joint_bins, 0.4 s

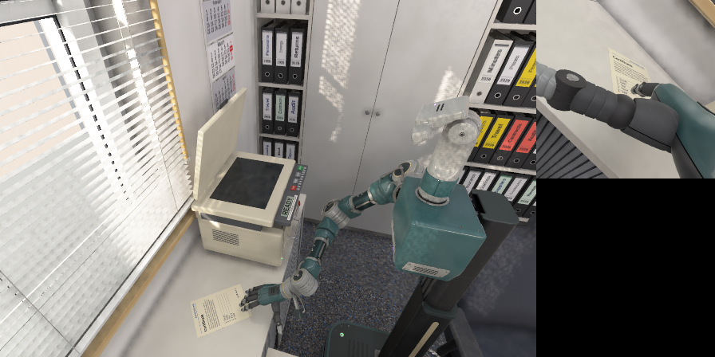R joints 39 12 -86 90 -8 -66 78, 477 141 26, 20 5 -98, 94 26 20, 96, tips 123 5 34, 23 124 115, 4 133 118, -15 124 114, -35 118 91. Torso joints 754. Camera 308 664 1076, 22 -76 -61, -96 -28 0

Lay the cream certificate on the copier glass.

138 124 139 87 137 151 132 255 128 128 128 128 128 128 128 128 128 128 128 128 128 128 128 128
